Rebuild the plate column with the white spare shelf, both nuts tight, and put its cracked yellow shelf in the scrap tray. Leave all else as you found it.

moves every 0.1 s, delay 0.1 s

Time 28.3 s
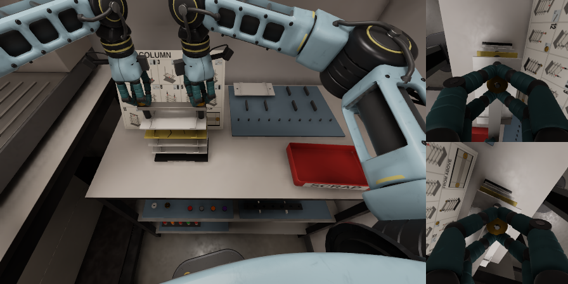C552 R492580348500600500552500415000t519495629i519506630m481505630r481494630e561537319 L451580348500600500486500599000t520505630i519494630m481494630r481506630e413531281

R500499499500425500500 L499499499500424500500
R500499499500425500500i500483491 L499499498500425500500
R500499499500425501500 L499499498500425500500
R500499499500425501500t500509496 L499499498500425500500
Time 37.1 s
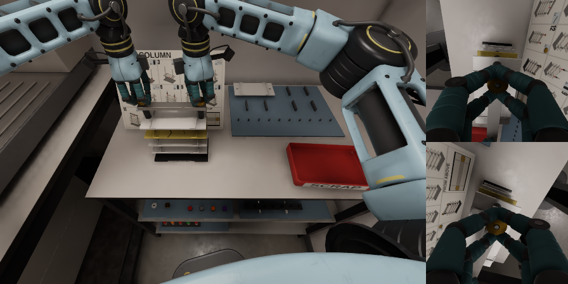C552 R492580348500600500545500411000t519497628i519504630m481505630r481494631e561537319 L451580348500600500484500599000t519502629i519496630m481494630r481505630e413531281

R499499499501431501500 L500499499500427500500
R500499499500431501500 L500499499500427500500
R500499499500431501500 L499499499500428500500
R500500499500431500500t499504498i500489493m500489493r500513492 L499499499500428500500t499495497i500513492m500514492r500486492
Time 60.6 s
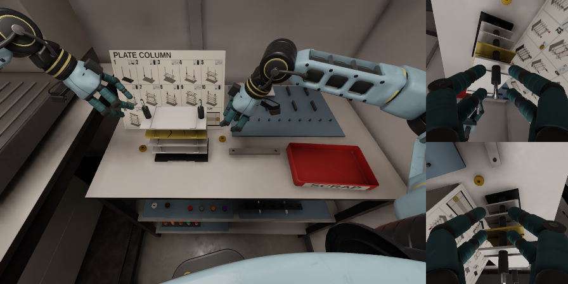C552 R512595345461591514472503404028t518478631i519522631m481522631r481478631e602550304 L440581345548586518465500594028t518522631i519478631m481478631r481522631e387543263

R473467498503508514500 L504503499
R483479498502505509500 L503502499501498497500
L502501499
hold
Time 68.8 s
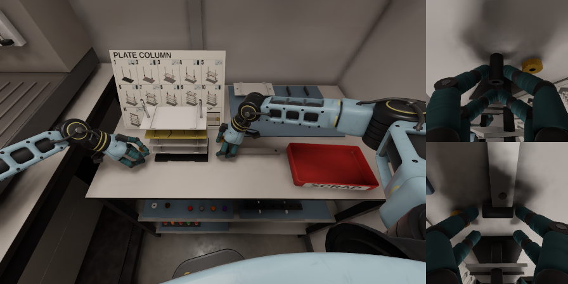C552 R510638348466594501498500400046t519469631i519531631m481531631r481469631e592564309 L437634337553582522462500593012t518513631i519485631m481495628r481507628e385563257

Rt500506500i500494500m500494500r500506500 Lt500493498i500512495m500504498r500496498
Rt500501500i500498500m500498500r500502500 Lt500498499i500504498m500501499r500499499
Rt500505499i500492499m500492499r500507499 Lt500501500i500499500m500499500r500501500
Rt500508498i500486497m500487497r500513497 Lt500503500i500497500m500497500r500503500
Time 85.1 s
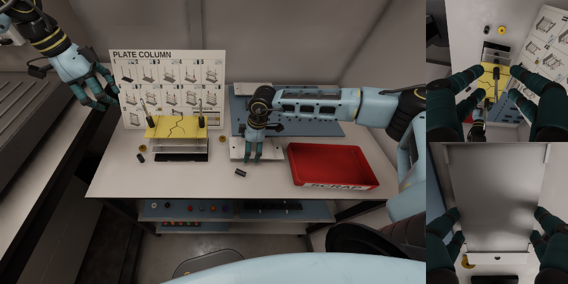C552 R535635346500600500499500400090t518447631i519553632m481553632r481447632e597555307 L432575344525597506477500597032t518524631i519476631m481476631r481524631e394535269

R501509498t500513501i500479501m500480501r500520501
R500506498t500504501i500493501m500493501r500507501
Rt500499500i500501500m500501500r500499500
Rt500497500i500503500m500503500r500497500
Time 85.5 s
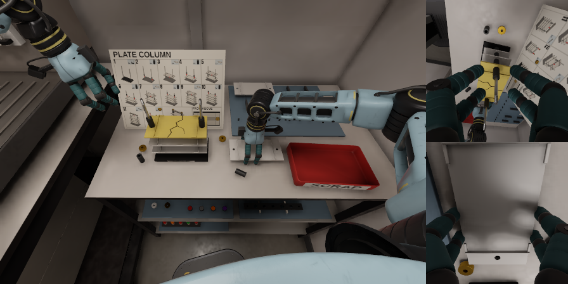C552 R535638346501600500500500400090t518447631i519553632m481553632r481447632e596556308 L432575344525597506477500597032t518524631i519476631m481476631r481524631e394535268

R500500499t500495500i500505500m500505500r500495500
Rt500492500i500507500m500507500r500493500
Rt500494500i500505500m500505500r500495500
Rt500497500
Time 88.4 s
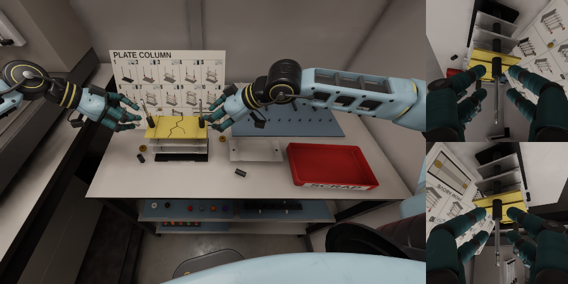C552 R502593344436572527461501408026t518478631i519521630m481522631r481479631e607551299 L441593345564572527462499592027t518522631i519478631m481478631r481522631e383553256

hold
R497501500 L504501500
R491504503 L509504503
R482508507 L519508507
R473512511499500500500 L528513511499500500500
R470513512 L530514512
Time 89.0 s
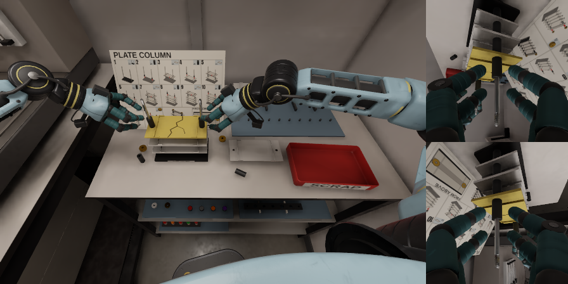C552 R499594345436572527461501408028t518478631i519522631m481522631r481479631e605551301 L443594346564572527462499592027t518522631i519478631m481478631r481522631e384553258

R475512510 L527511510
R482508506t500510500i500489500m500490500r500510500e483500513 L518507506t500490500i500510500m500511500r500490500
R490504502t500503499i500495498m500496499r500504499 L511504502t500497499i500504499m500504499r500495499
R495501500t500503500i500496500m500497500r500503500 Lt500496500i500503500m500503500r500496500
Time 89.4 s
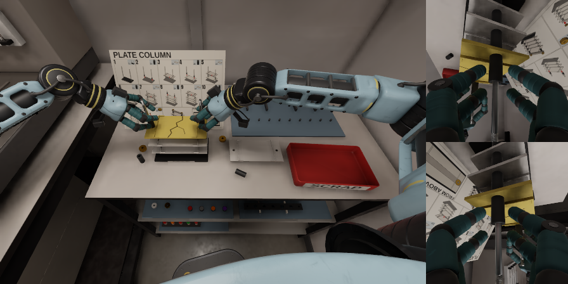C553 R491598349436572526462499408025t518480631i519521631m481521631r481480631e598553307 L452598349564572526462501592025t518521631i519479631m481479631r481521631e388554263

Rt500505500i500495500m500496500r500504500 Lt500495500m500505500r500495500
Rt500504501i500497501m500497501 L502500499t500496500m500504500
Rt500504500i500496500m500496500 Lt500495500m500504500
Rt500501499i500497499m500499500r500501500 Lt500498499i500503499m500502499r500497499
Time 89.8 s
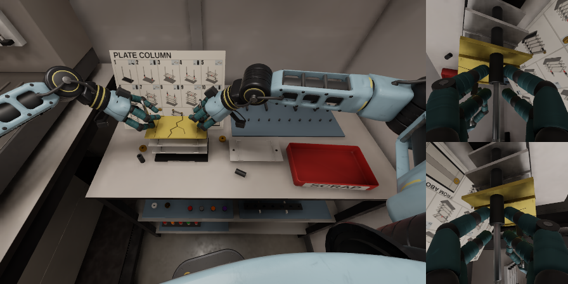C552 R490598349436572526461500408014t518485631i519516632m481515631r481485631e597552308 L453598350564572526462500592016t518514631i519482631m481486631r481514631e388555264

Rt500505498i500491497m500495498r500505498 Lt500495498i500509498m500506498r500493497
R500499499t500508496i500486494m500490495r500510495 L500498498t500491496i500514495m500511495r500488494
R500493499t500510496i500484493m500487494r500512494 L500492499i500514495m500511495
R500484499r500509496 L500484499t500490496i500514495m500509496r500491496
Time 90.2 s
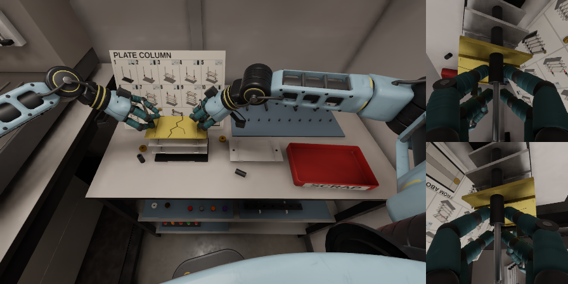C552 R490598349436572526461500408013t518486631i519515631m481510629r481490629e597552308 L453598350564572526462500592013t518513631i519484631m481491629r481507629e388555264

R500468498t500510497i500484494m500494498 L500469499
R500455498e499492500 L500455498e501480502
R500445499e499481500 L500445499
R500441499 L500440498
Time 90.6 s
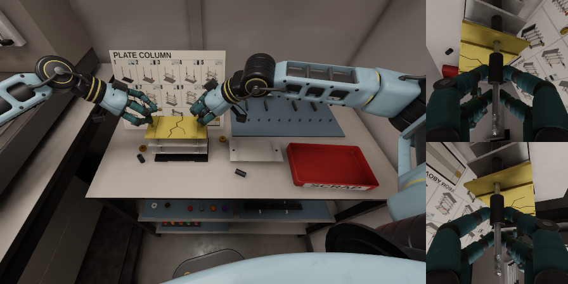C552 R490591349436572527461500408012t518486631i519515631m481506628r481494628e597550308 L453591350564572526462500592012t518513630i519484631m481493628r481505628e388552264

R500440499 L501440498
R500443498 L500444499
R503457496 L498457501
R508474494 L494474504
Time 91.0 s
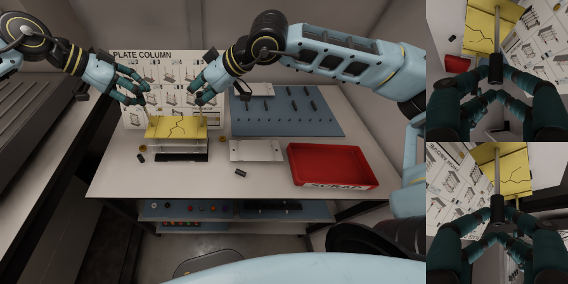C552 R490572349436572527461500408012t518487631i519515631m481506628r481494628e596543308 L453572350564572527462500592012t518513630i519484631m481493628r481505628e389544265

R518499489 L487498510
R527519485 L480519516
R535538481 L473539521
R539549479 L470551524
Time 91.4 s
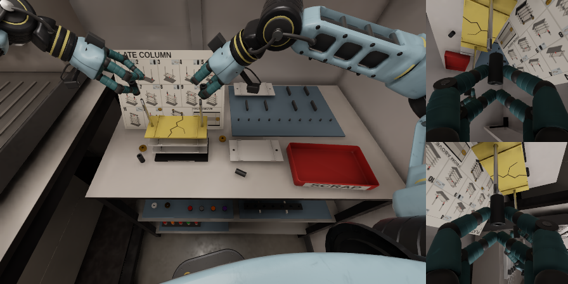C552 R494568347436572527461500408012t518487631i519515631m481506628r481494628e600543305 L450568352564572526462500592012t518513630i519484631m481493628r481505628e391543266

R536558478 L471560523
R530564480 L474565520
R519569484e516516481 L480570515
R509573488 L485573510
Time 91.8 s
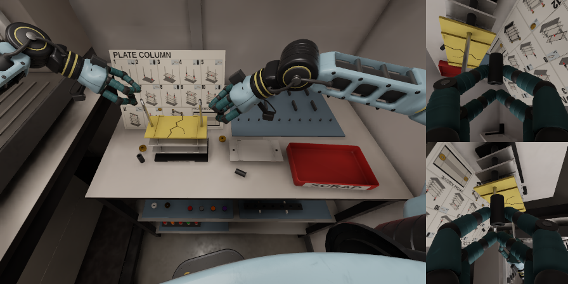C552 R505585341436572527461500408012t518487631i519515631m481506628r481494628e610549295 L441585360565572526462501593012t518513630i519484631m481493628r481505628e393550270

R501574491 L489575507t500491497i500515494r500494497
R498574493 L491575505
R496572493 L493573504
R496567494 L495567503
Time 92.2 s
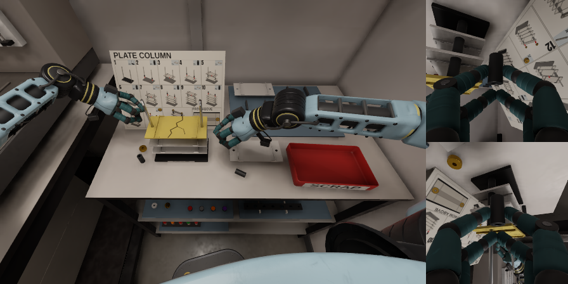C552 R507609338436572527461500408012t518487631i519515631m481506628r481494628e612555294 L436609363565572526462501593012t518513631i519484631m481493628r481505628e397561273

R497553495 L496554501
R498538496e491512508 L497539500
R498521497 L498522499
R499510498
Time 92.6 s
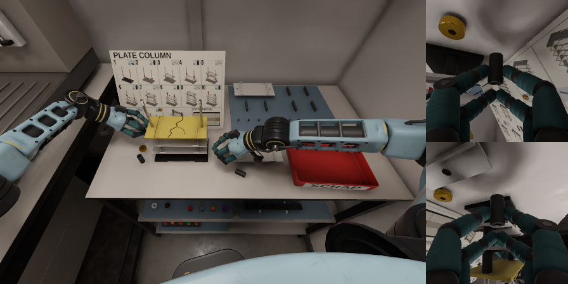C552 R506627337436572526462499408012t518487631i519515631m481506628r481494628e609562296 L435627364565572526462501593012t518513631i519484631m481493628r481505628e403569275

hold
hold
hold
R500503499 L501503499
R500507499 L501507499
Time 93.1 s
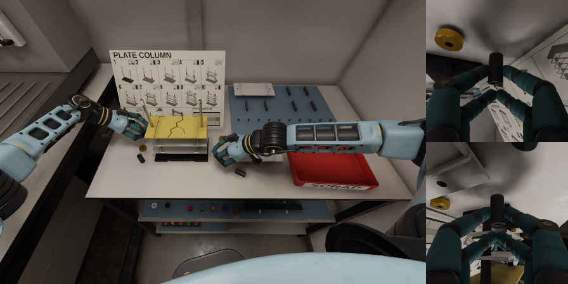C552 R506630337436572527461500408012t518487631i519515631m481506628r481494628e608562297 L435630365564572526462500592012t518513631i519484631m481493628r481505628e404570276

R500510499 L501510499
R500510499t500507497i500487495m500496498r500504498 L500511499t500494498i500512496m500505498r500495498
Rt500502499i500496498m500499499r500501499 Lt500498499i500504498m500502499r500498499
Rt500499500i500501500m500501500r500499500 Lt500501500i500499500m500499500r500501500
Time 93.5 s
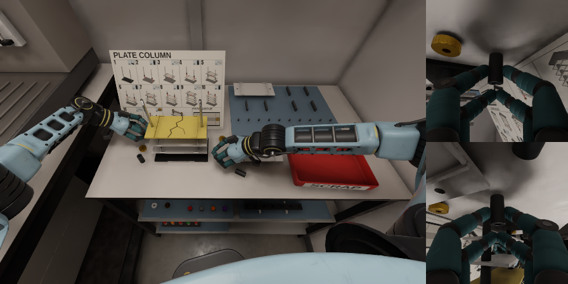C552 R506632337436572526461500408012t518486631i519515631m481506628r481494628e607563297 L435633365564572526462500592012t518513631i519484631m481493628r481505628e406571277

Rt500497500i500503500m500503500r500497500 Lt500503500i500497500m500497500r500503500
Rt500495500i500505500m500505500r500495500 Lt500505500i500495500m500495500r500505500
R500500499t500492500i500507500m500511502r500490502 Lt500508500i500492500m500490502r500512502
Rt500494500i500505500m500511503r500489503 Li500495500m500490502r500512502
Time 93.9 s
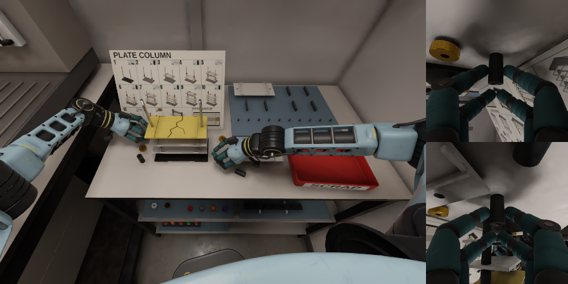C552 R506633337436572527461500408018t518483631i519518632m481509628r481491628e607564297 L435634365564572526462500592018t518516631i519481631m481490628r481508628e407572277

Rt500497500m500510503r500490503 Lt500504500i500499500m500491502r500511502
Lm500494501
Rr500496501 Lr500504501
Ri500499499m500502500
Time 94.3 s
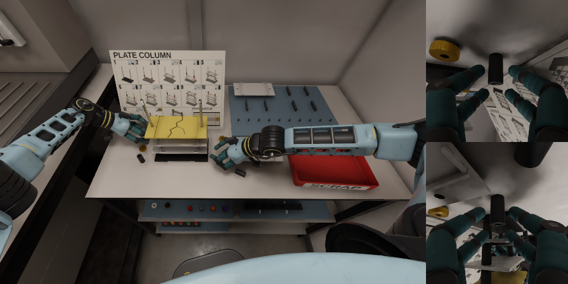C552 R506633337436572527461500408029t518478631i519523632m481520631r481480631e607564297 L435634365564572526462500592029t518522631i519477631m481480630r481520630e407572277

hold
hold
R502493498 L500496498
R504485497t500494500i500506500m500506500r500493500 L498492497
R506470494500499499500t500482500i500518500m500518500r500482500 L496484496
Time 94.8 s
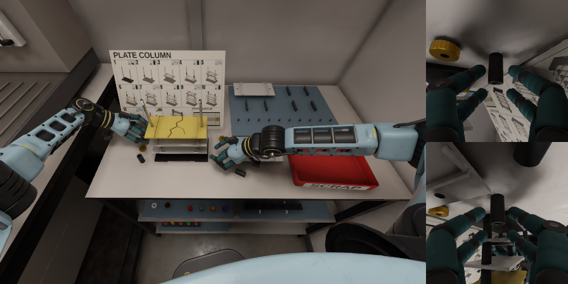C552 R506633337436572527461500408028t518478631i519522631m481522631r481478631e607564297 L435633365564572526462500592028t518522631i519478631m481479631r481521631e407572277

R505457491500498497500t500471500i500529500m500529500r500471500 L494476495t500502500i500498500m500497500r500503500
R496445485499496493500t500467500i500535500m500535500r500465500 L493466492500501502500
R486439480498494489500e493477512 L493458489499502504500r500502500
R478436476497492485500 L494453486498503508500
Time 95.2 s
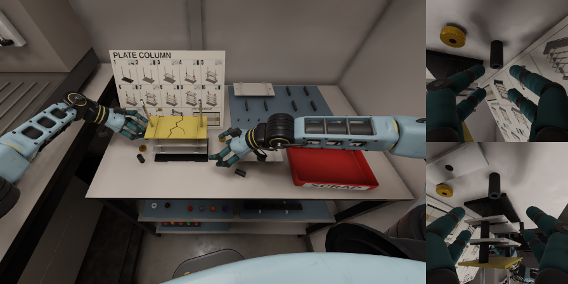C552 R507620334438575525463501407089t518446632i519551632m481551632r481449632e610559294 L433626364563573526462500592031t518524631i519476631m481477631r481524631e402569275

R474436474496491483500r500494499 L496452483497504510500e480465490
R471436473496491482500 L499451481496505513500
R470437476496490481500 L500451479495505513500
R466439484496490480500 L501450479495505514500
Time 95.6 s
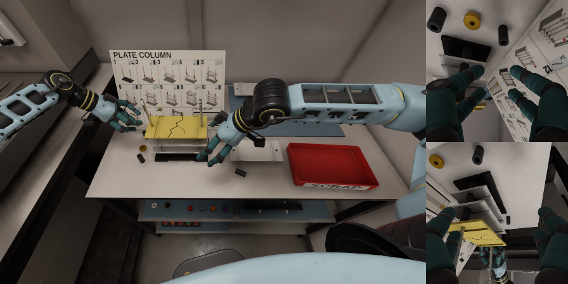C552 R501602328449584518471503404106t518439631i519561631m481561631r481439631e604551302 L432613360557579523465498594032t518524631i519476631m481476631r481524631e395559271

R461442494496489479500e428459537 L501450479495505514500
R455450510495489478500 L501450479495505514500
R451459524495489478500 L501450479495505514500
R450470537496490480500 L501451479495505514500
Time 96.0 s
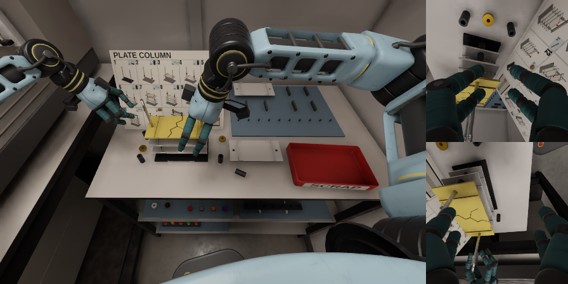C552 R488583326470595508484504401106t518439631i519561631m481561631r481439631e584540314 L432596353544589515470498595032t518524631i519476631m481476631r481524631e392548269

R451477545497490481500 L502453480495505514500
R454483547498491483500 L502457482495505513500
R459487545498492485500 L503463485496504511500
R468491536499494489500 L502472488497503508500
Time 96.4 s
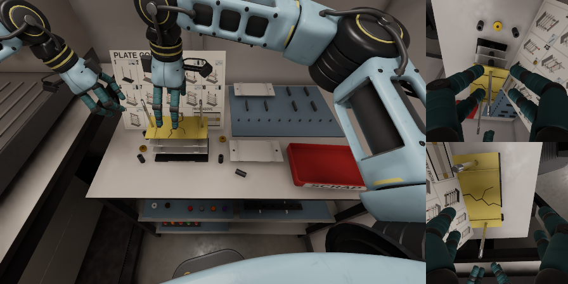C552 R475576338489599501494501400106t518439631i519561631m481561631r481439631e555533318 L432583347532594510475498597032t518524631i519476631m481476631r481524631e393539268

R478494525500496492500 L502481491498502506500
R488496514 L502489494
L503494497499501502500
hold
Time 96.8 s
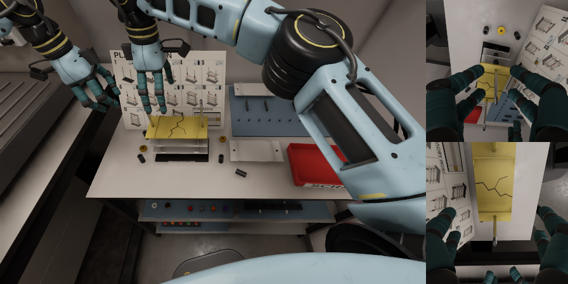C552 R466574348500600498500498400106t518439631i519561631m481561631r481439631e534532313 L432576344525597507477499597032t518524631i519476631m481476631r481524631e395535268

hold
hold
hold
hold
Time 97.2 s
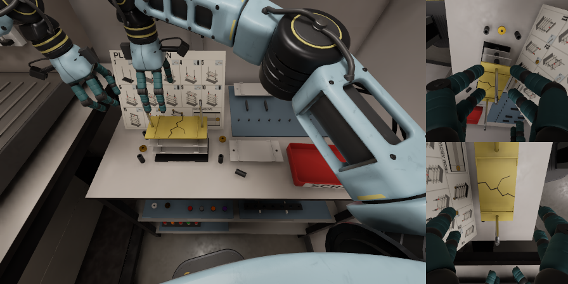C552 R465574348500600500500500400106t518439631i519561631m481561631r481439631e532532312 L432576344525597506478500597032t518524631i519476631m481476631r481524631e395534268

hold
R503500499 L501499499
R504500499
hold
hold
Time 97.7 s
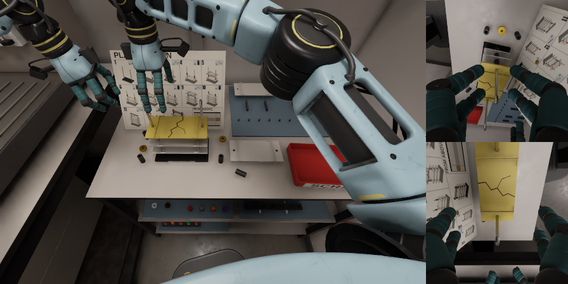C552 R466574348500600500500500400106t518439631i519561631m481561631r481439631e533532312 L432576344525597506478500597032t518524631i519476631m481476631r481524631e395534268

hold
hold
R502507498
R502515498
R502531498500501499500
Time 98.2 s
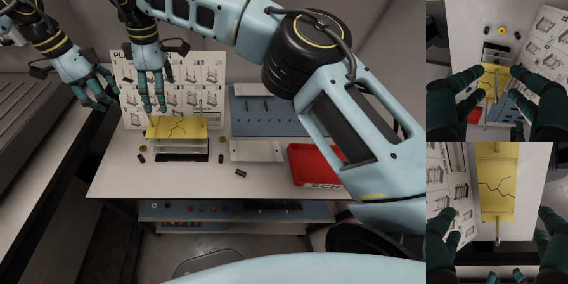C552 R466574348500600500500500400106t518439631i519561631m481561631r481439631e533532313 L432576344525597506478500597032t518524631i519476631m481476631r481524631e395534268

R502543499
R501554499
R502558499
R502557498
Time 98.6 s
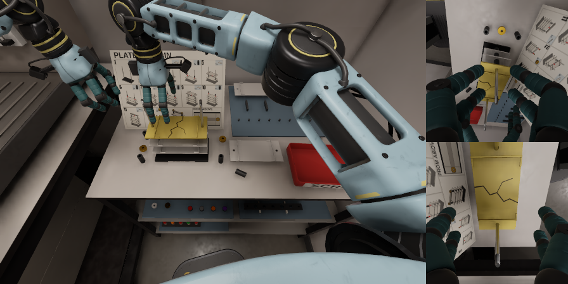C552 R466586348501600500499500400106t518439631i519561631m481561631r481439631e534537315 L432576344525597506478500597032t518524631i519476631m481476631r481524631e395534269

R502553498
R502542498
R502529499t500505500i500494500m500495500r500506500
R501517499t500511500i500488500m500489500r500512500
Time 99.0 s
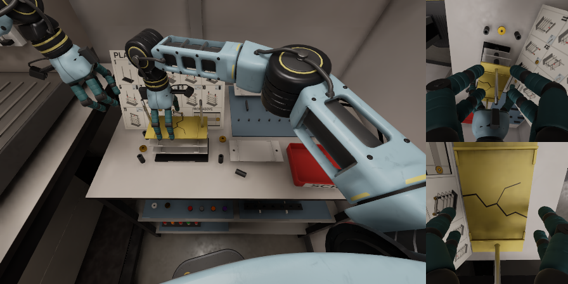C552 R466603348501600500499500400106t518439631i519561631m481561631r481439631e535545316 L432576344525597506478500597032t518524631i519476631m481476631r481524631e395534268

R501508499t500511500i500488500m500489500
Rt500501500i500498500m500498500r500502500
Rt500506501i500488502m500489502r500511502
R502501499t500514502i500476502m500477502r500522502
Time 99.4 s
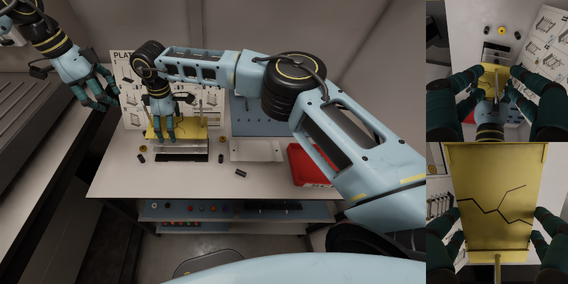C552 R466607348501600500499500400093t518446631i519555631m481555631r481446631e535547316 L432576344525597506478500597032t518524631i519476631m481476631r481524631e395534269

Rt500519501i500470501m500471501r500529501
Rr500529501
hold
R501497499
R501491499
R501478499
R502461499
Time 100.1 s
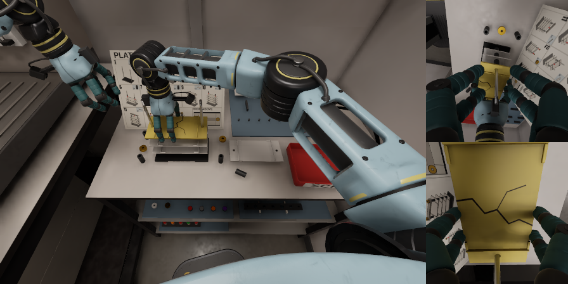C552 R466607348501600500499500400090t518447631i519553631m481553632r481447632e535547316 L432576344525597506478500597032t518524631i519476631m481476631r481524631e395534269

R502448498
R502441498
R502438498
R501438499
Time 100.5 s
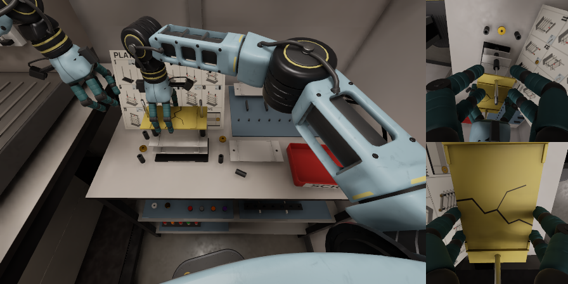C552 R466593348501600500499500400090t518447631i519553631m481553632r481447632e536541315 L432576344525597506478500597032t518524631i519476631m481476631r481524631e395534268

R506443498
R514452497
R529464495
R547476493
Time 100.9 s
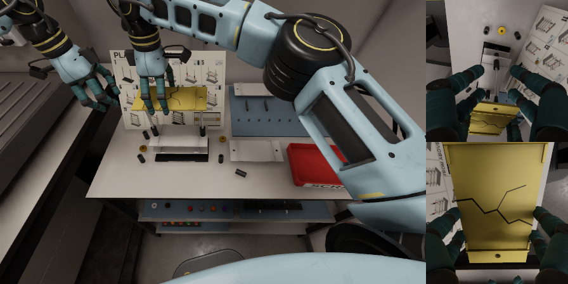C552 R467575348500600500499500400090t518447631i519553631m481553632r481447632e535532313 L432576344525597506478500597032t518524631i519476631m481476631r481524631e395534268

R562484492
R572490491500501500500
R576496490
R576504488
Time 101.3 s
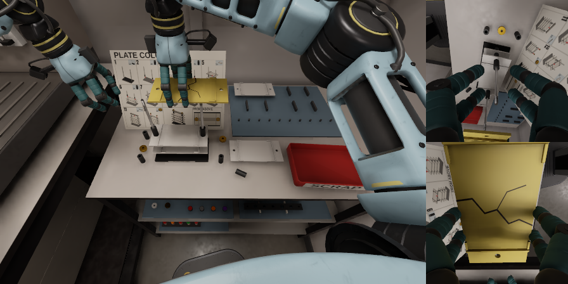C552 R483569346500600501499501400090t518447631i519553631m481553632r481447632e552529316 L432576344525597506478500597032t518524631i519476631m481476631r481524631e395534268

R574514488499501499500
R572523488
R570531488e565517483
R568535488499501499500
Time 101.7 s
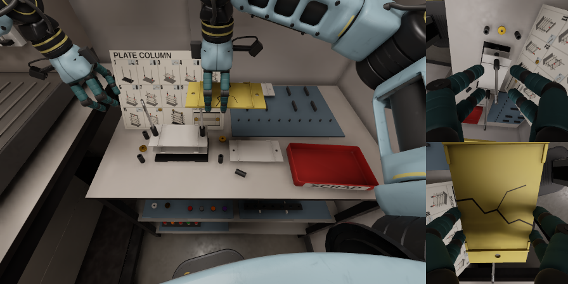C552 R506572343500600501498501400090t518447631i519553631m481553632r481447632e576532315 L432576344525597506478500597032t518524631i519476631m481476631r481524631e394534268

R567538488
R566539487
R565539487499501500500
R565539487
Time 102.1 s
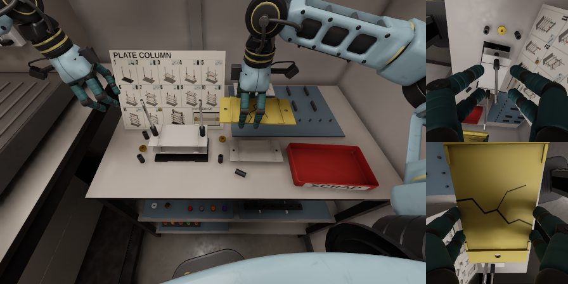C552 R527583340500600501497501400090t518447631i519553631m481553632r481447632e596538307 L432575344525597506478500597032t518524631i519476631m481476631r481524631e394534268

R565538488499501499500
R565539488499501499500
R565538488499501499500
R564538488
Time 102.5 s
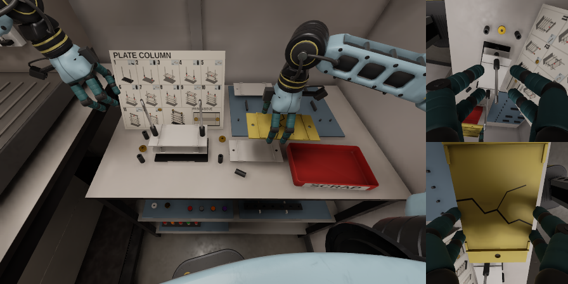C552 R547595337500600501496501400090t518447631i519553631m481553632r481447632e611546294 L432575344525597506478500597032t518524631i519476631m481476631r481524631e394534269

R564537488500501499500
R564538488500501499500
R564537488
R564537488500501499500
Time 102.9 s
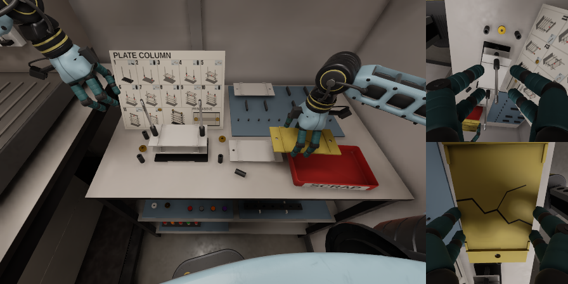C552 R567608334499600500495500400090t518447631i519553631m481553632r481447632e621550278 L432575344525597506478500597032t518524631i519476631m481476631r481524631e394535269

R563536488e509505461
R561535489500502499500e506505466
R552530490
R539522492
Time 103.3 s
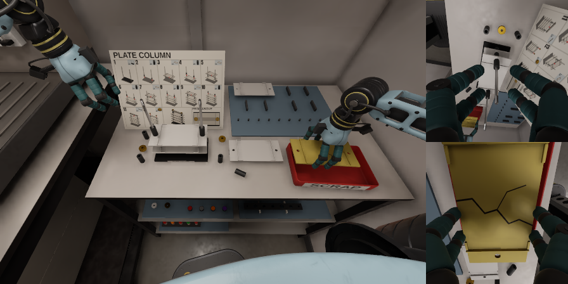C552 R588619331499600500494500400090t518447631i519553631m481553632r481447632e625552265 L432575344525597506478500597032t518524631i519476631m481476631r481524631e394534269

R525514494
hold
hold
hold
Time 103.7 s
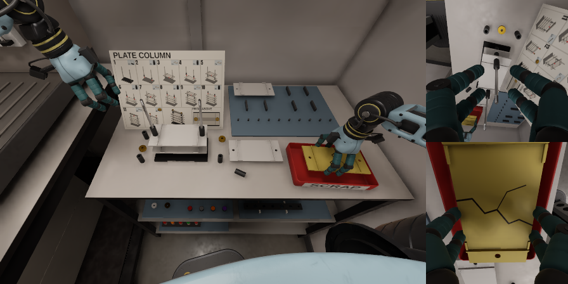C552 R598626329500600500493500400090t518447631i519553631m481553632r481447632e625552260 L431575344525597506478500597032t518524631i519476631m481476631r481524631e394535269

R500499499
hold
R499499499
R497502500
R496507501
R496516501500499499500
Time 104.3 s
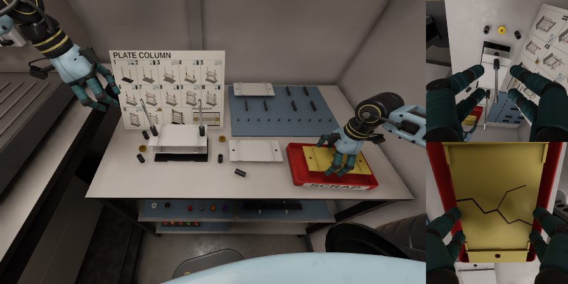C552 R598626329500600500493500400090t518447631i519553631m481553632r481447632e625552260 L432575344525597506478500597032t518524631i519476631m481476631r481524631e394534269

R496524501
R497527499
R498525499501500500500
R499519498
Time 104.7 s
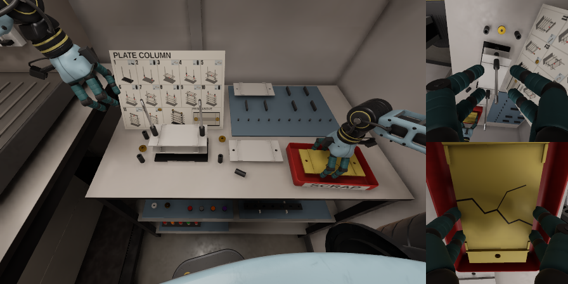C552 R597633330501600500494500400090t518447631i519553631m481553632r481447632e625552263 L432575344525597506478500597032t518524631i519476631m481476631r481524631e394534269

R500514499t500513501i500478501m500479501r500520501
R499508499t500504501i500493501m500493501r500507501
Rt500499500i500501500m500501500r500499500
Rt500497500i500503500m500503500r500497500
